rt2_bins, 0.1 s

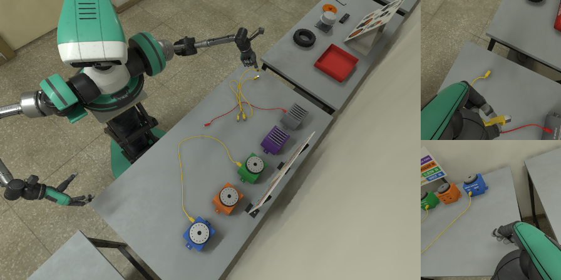R 327 -352 190, -14 81 -57, 96 -4 -29, 96, tips 15 -12 123, 21 106 124, 4 106 125, -13 107 122, -28 104 102. L 350 681 213, 78 1 -62, 53 -54 65, 1, tips 16 -34 124, 16 -56 126, 7 -45 63, -11 -43 56, -22 -42 51. Base. Camera 811 -190 1207, -27 34 -90, 66 74 9

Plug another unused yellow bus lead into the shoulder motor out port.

0 128 128 128 128 128 128 0 128 128 128 128 128 128 128 128 128 128 128 128 128 128 128 130 114 136 118 121 120 255 128 128 128 128 128 128 128 128 128 128 128 128 127 127 127 128 128 128
